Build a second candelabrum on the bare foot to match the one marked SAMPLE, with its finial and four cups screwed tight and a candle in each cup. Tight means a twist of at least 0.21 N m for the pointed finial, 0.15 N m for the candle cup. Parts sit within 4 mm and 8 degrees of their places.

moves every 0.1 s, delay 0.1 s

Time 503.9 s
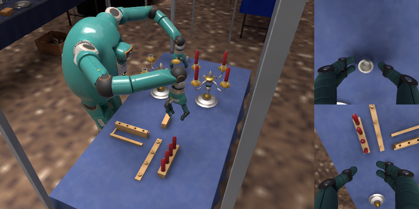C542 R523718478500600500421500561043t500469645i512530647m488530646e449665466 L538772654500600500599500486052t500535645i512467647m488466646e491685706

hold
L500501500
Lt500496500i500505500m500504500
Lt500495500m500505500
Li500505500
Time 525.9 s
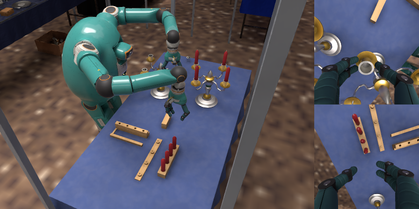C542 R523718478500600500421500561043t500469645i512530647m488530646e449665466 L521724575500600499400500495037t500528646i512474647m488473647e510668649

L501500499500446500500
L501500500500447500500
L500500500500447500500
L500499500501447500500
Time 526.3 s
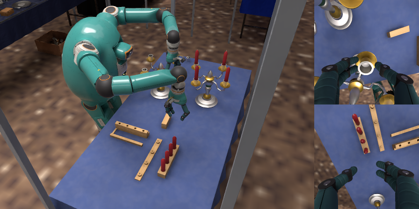C542 R523718478500600500421500561043t500469645i512530647m488530646e449665466 L521724575499600499442499418037t500528646i512474647m488473647e510667649

L501499500501446500500
L501500500500446500500
L500500500500446500500
L500500500501446500500
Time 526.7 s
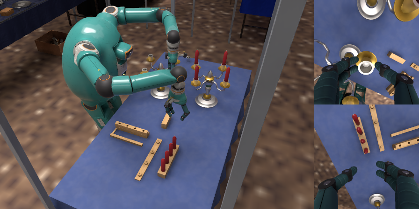C542 R523718478500600500421500561043t500469645i512530647m488530646e449665466 L521724575500600500518500402037t500528646i512474647m488473647e510666649

L500500500501446500500
L500500500500446500500
L500500501500446500500
L500500501500447500500
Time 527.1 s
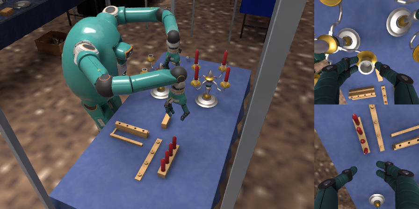C542 R523718478500600500421500561043t500469645i512530647m488530646e449665466 L522724575500600500584500446037t500528646i512474647m488473647e510666649

L501500501500446500500
L501500500500447501500e499494500
L500500500500447501500
L500500501501446500500
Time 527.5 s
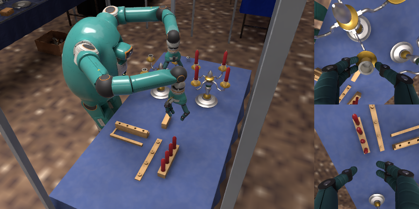C542 R523718478500600500421500561043t500469645i512530647m488530646e449665466 L522724575499600500598501522037t500528646i512474647m488473647e510664649

L499501501501446500500
L500499500500450500500t500495500i500505500m500505500
L500499500500469500500t500494500i500506500
Lm500506500
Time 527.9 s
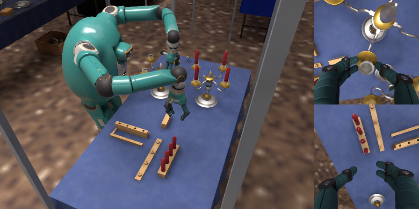C542 R523718478500600500421500561043t500469645i512530647m488530646e449665466 L522724576499600500553500585036t500527646i512474647m488474647e509662649

Lt500494500i500506500m500506500
L500500500500501500500t500494500i500506500m500506500
Lt500499500i500506500m500506500
L500500500500501500500t500493497i500505498m500505498
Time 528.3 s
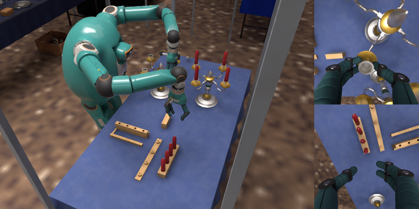C542 R523718478500600500421500561043t500469645i512530647m488530646e449665466 L522724576499600500545500589023t500521646i512481647m488481647e509662649

L500501500500501500500t500481492i500514495m500513495
L501501500500505500500t500470485i500522490m500521490
L501500500500524500500t500467482i500524488m500524489
L501500499500543500500i500525489m500524489
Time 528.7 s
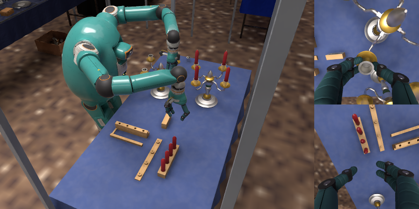C542 R523718478500600500421500561043t500469645i512530647m488530646e449665466 L522724576499600500548500587020t500519645i512483647m488483646e509662649

L500499499499552500500t500469483i500525489
L500499499499555500500
L500499499500555500500
L500499499500555499500
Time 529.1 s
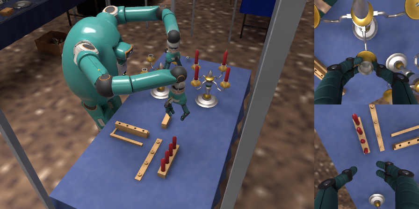C542 R523718478500600500421500561043t500469645i512530647m488530646e449665466 L522724575499600500594501534019t500519645i512483646m488483646e510664649

L500499499499554499500
L499499499499554500500
L499499499500554500500
L499499499500554500500
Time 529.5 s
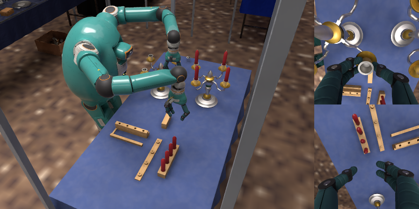C542 R523718478500600500421500561043t500469645i512530647m488530646e449665466 L522724575499600500589500455019t500519645i512483646m488483646e510665649

L499499499499555500500
L499500500499555500500
L499500500499555499500
L499499500500555499500
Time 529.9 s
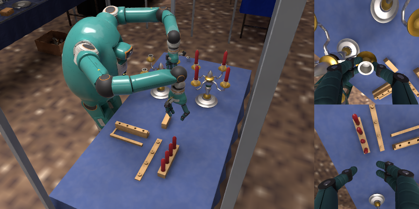C542 R523718478501600500421500561043t500469645i512530647m488530646e449664466 L522724575499600500529500404019t500519645i512483646m488483646e510666649

L499499500500554500500
L499500500500554500500
L500500501499555500500
L500499501499555500500
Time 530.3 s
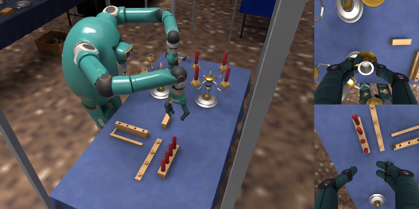C542 R523718478500600500421500561043t500469645i512530647m488530646e449665466 L521724575500600500450500414019t500519645i512483646m488483646e510667649

L500499501499554500500
L500499501500554500500
L500499501500554500500
L501499501500555500500
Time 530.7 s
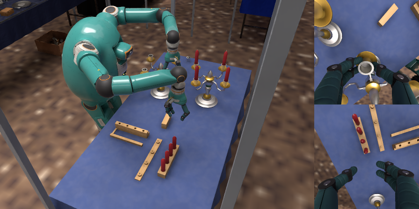C542 R523718478500600500421500561043t500469645i512530647m488530646e449665466 L521724575500600500403500478019t500519645i512483646m488483646e510667649

L501499501499555501500
L501499501500554501500
L501499500500554500500
L500499500500551500500
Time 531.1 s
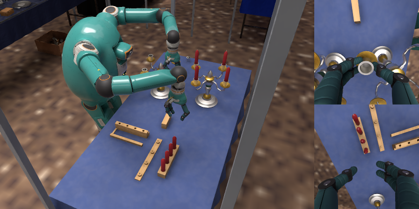C542 R523718478500600500421500561043t500469645i512530647m488530646e449665466 L521724576499600500417499556019t500519645i512483646m488483646e510668649

L500499500500532500500
L500499500500512500500
hold
hold
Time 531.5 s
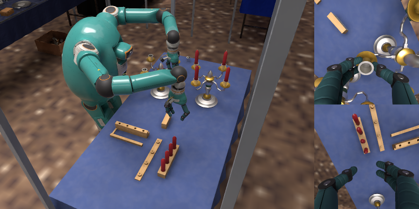C542 R523718478500600500421500561043t500469645i512530647m488530646e449665466 L521724576499600500453500588019t500519645i512483646m488483646e510668650

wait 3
L500498500
hold
hold
Lt500484493i500513495m500513495
Lt500499500i500501500m500501500
Lt500501500i500499500m500499500
Lt500502500i500497500m500497500
Lt500503499i500497499m500497499
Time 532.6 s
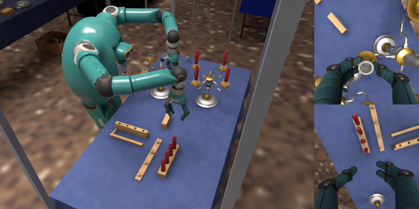C542 R523718478500600500421500561043t500469645i512530647m488530646e449664466 L521724576499600500453500588022t500521646i512481647m488481647e510668650

Lt500506500i500493500m500493500
Lt500507500i500493500
Lt500504500i500495500
hold
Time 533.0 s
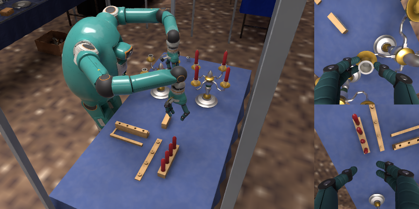C542 R523718478500600500421500561043t500469645i512530647m488530646e449665467 L521724576499600500453500588031t500525645i512477647m488477646e510668649

hold
L500500500500488500500
L500500500500466500500
L499500499500450500500
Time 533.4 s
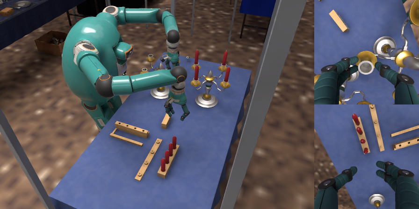C542 R523718478500600500421500561043t500469645i512530647m488530646e449665466 L521724576499600500441500581037t500527645i512473647m488474647e510668649

L499500499500446500500
L500500499500446500500
L500499500500445500500
L500499500500445500500
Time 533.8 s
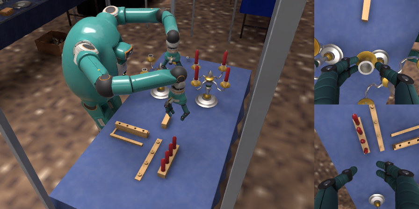C542 R523718478500600500421500561043t500469645i512530647m488530646e449665466 L521724575500600500401500514037t500527645i512473647m488474647e510668649

L500500499500445501500
L500500499500445501500
L500500499501445500500
L501500500501445500500
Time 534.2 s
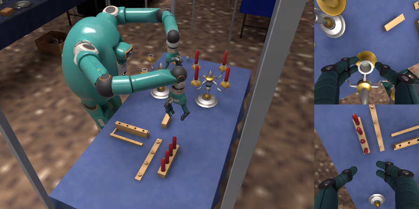C542 R523718478500600500421500561043t500469645i512530647m488530646e449665466 L521724575499600499423499436037t500527645i512473647m488474647e510667649

L501501500500446500500
L501500500500445500500
L501500500501445500500
L501500500501445500500
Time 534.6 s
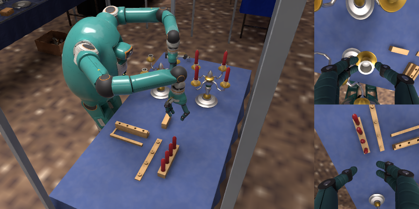C542 R523718478500600500421500561043t500469645i512530647m488530646e449665466 L521724575499600499484499401037t500527645i512473647m488474647e510667649

L501500500500445500500
L501499501500446500500
L500500501501446500500
L500500500501446500500
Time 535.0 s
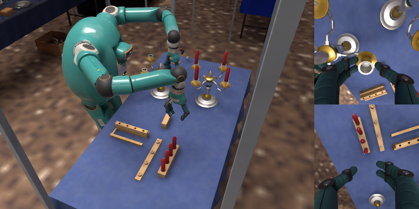C542 R523718478500600500421500561043t500469645i512530647m488530646e449665466 L522724575500600500569500427037t500527645i512473647m488474647e510666649

L500500500500445500500
L500500500500445500500
L500500500500445500500
L500500500500446500500
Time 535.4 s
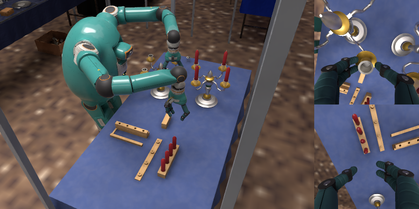C542 R523718478500600500421500561043t500469645i512530647m488530646e449665466 L522724575500600500600500501037t500527645i512473647m488474647e510665649

L500500501500445500500
L500500501500445501500e500494500
L499500500500445501500
L500500500500458500500t500496500i500505500m500505500
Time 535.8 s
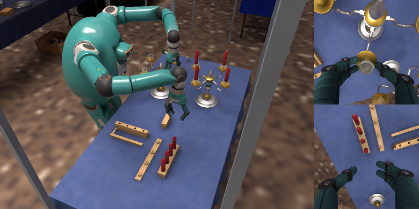C542 R523718478500600500421500561043t500469645i512530647m488530646e449665466 L522724576499600500568501574037t500527645i512473647m488474647e509663649

L500500500500480500500
Li500505500m500505500
Lt500496500i500505500m500505500
L500500500500501500500t500496500i500505500m500505500
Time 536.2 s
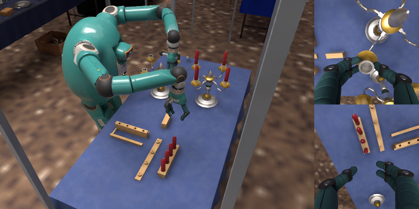C542 R523718478500600500421500561043t500469645i512530647m488530646e449665466 L522724576499600499544501590028t500524645i512478646m488478647e509662649

Li500505500m500505500
L500500501500501500500t500501500i500505500m500505500
L500500501500502500500t500495499i500504499m500504499
L500500501500513500500t500483493i500513495m500513495
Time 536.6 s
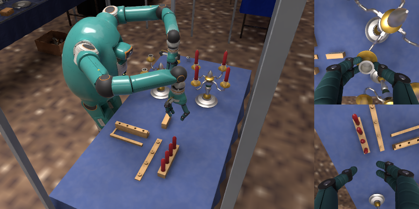C542 R523718478500600500421500561043t500469645i512530647m488530646e449665466 L522724576499600499546501589024t500522645i512481647m488482647e509662649

L501500501500532500500t500471486i500521490m500521490
L501500500500546500500t500469484i500524489m500524488
L500499500500550499500i500524489m500525489
L500499499500552499500
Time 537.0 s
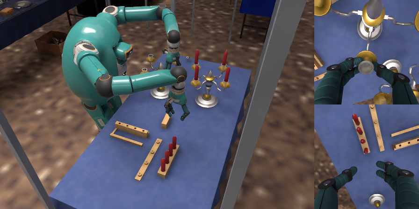C542 R523718478500600500421500561043t500469645i512530647m488530646e449665466 L522724575499600500583501556019t500519644i512483646m488483646e510663649

L500499499500552500500i500524489
L500499499500551500500
L500499499499551500500
L500499499499552500500
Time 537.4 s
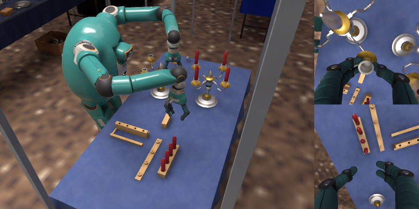C542 R523718478500600500421500561043t500469645i512530647m488530646e449665466 L522724575499600500598501482019t500519644i512483646m488483646e510664649

L500499499499552499500
L500499499500552499500
L500499499500551500500
L500499499499551500500
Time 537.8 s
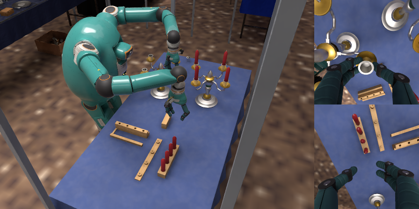C542 R523718478501600500421500561043t500469645i512530647m488530646e449665466 L522724575499600500558501418019t500519644i512483646m488483646e510665649

L499499500499552500500
L499498500499551499500
L499499500499551500500
L499499500499552500500
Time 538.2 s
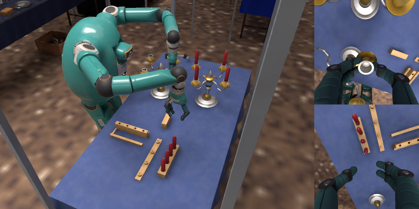C542 R523718478500600500421500561043t500469645i512530647m488530646e449665466 L521724575500600500485500401019t500519644i512483646m488483646e510666649

L500499500500552500500
L500499500500551500500
L500499500499551500500
L500499500499540500500
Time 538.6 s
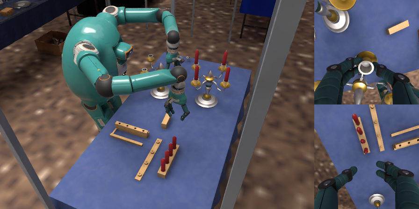C542 R523718478500600500421500561043t500469645i512530647m488530646e449665466 L521724575499600500420500440019t500519644i512483646m488483646e510667649

L500499500499520500500
hold
hold
L500499500500514500500
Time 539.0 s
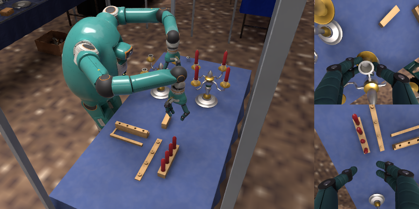C542 R523718478500600500421500561043t500469645i512530647m488530646e449665466 L521724575500600500407500463019t500519644i512483646m488483646e510667649

L501499500500525500500
L500499500500519500500
hold
hold
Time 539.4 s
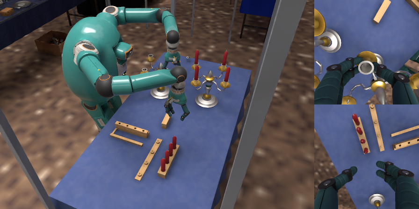C542 R523718478500600500421500561043t500469645i512530647m488530646e449665466 L521724575500600500401500486019t500519644i512483646m488484646e510667649

L501499500500514501500
L501499500500526501500
L501499500500520500500
hold
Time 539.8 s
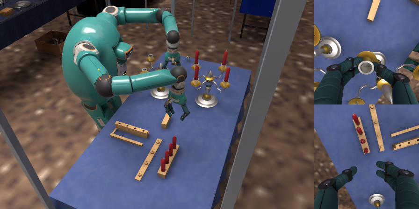C542 R523718478500600500421500561043t500469645i512530647m488530646e449665466 L521724575499600500400499508019t500519644i512483646m488484646e510668649

hold
L501499500500514500500
L501499500499526500500
L500499500499520500500
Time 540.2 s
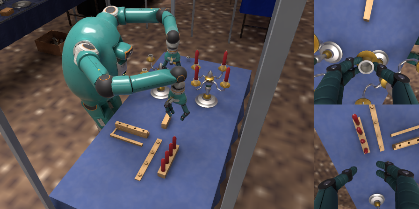C542 R523718478500600500421500561043t500469645i512530647m488530646e449665466 L521724576500600500403500523018t500519644i512482646m488486646e510668649

L500499498500508500500
Lt500471485i500527488m500520490
hold
L500499498500501500500
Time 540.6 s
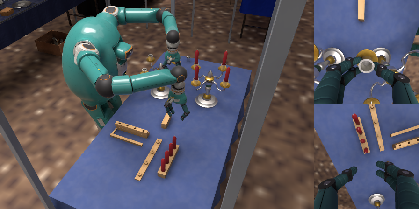C542 R523718478500600500421500561043t500469645i512530647m488530646e449665466 L521724576500600500406500535018t500519644i512481646m488488646e510668650

L500499498500507500500
L499499497500512501500
L499499497499509501500m500518491
L499499497499504500500
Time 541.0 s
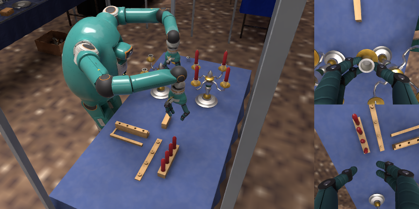C542 R523718478500600500421500561043t500469645i512530647m488530646e449665466 L521724576499600500410499545017t500519644i512481646m488489645e510668649

hold
Lm500516492
Lt500477489i500522491m500512494
Lt500492497i500508498m500504498
Lt500501500i500499500m500499500
Lt500502500i500498500m500498500
Lt500502500i500497500m500497500
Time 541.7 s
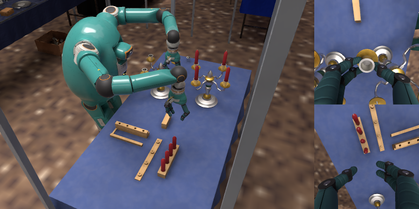C542 R523718478500600500421500561043t500469645i512530647m488530646e449665466 L521724576500600500411500546019t500521645i512480647m488488645e510668650

Lt500503500i500496500m500496500
L499500499t500510500i500491500m500484500
Lt500512500m500482500
Lt500507500
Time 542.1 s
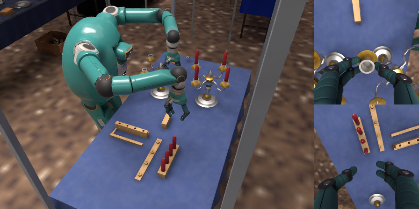C542 R523718478500600500421500561043t500469645i512530647m488530646e449665466 L521724576499600499411500546030t500526645i512476647m488482646e510668649

Lt500501500m500494500
Lm500500501
hold
hold
Lm500501500
